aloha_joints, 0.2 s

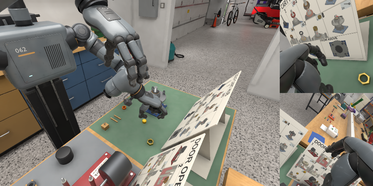R joints 98 39 -52 73 -114 95 -130, 611 21 404, 0 0 -100, 100 0 0, 96, tips 17 -13 122, 29 106 123, 6 107 125, -18 107 121. L joints 35 35 -41 106 12 -107 87, 597 189 99, 1 1 -100, -72 -69 -2, 26, tips 17 -17 108, 27 -76 109, 6 -44 75, -13 -40 66. Torso joints 685. Camera 843 -201 554, -52 64 -57, 78 63 0
[0.618, 0.605, -0.711, 1.844, 0.203, -1.868, 1.526, 0.28, 0.017, -0.017, 0.108, 0.027, -0.076, 0.109, 0.006, -0.044, 0.075, -0.013, -0.040, 0.066, 1.715, 0.674, -0.913, 1.274, -1.993, 1.655, -2.267, 1.00, 0.017, -0.013, 0.122, 0.029, 0.106, 0.123, 0.006, 0.107, 0.125, -0.018, 0.107, 0.121, 0.685]

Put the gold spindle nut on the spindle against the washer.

[0.708, 0.468, -0.754, 1.664, 0.162, -1.933, 1.653, 0.28, 0.017, -0.016, 0.108, 0.027, -0.077, 0.109, 0.006, -0.044, 0.075, -0.013, -0.040, 0.066, 1.714, 0.674, -0.913, 1.274, -1.993, 1.655, -2.267, 1.00, 0.017, -0.013, 0.122, 0.029, 0.106, 0.124, 0.006, 0.107, 0.125, -0.018, 0.107, 0.121, 0.685]
